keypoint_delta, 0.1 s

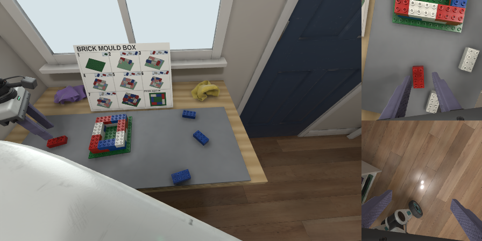R 539 407 -77, 0 100 0, 39 0 -92, 128. L -496 427 296, 0 100 0, 45 0 -89, 46. Base. Head 22 51. Camera 528, 0 78 63, 100 0 0

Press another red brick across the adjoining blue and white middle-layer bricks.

R500500500 L481503502493500497507500503 B500500500 E499500
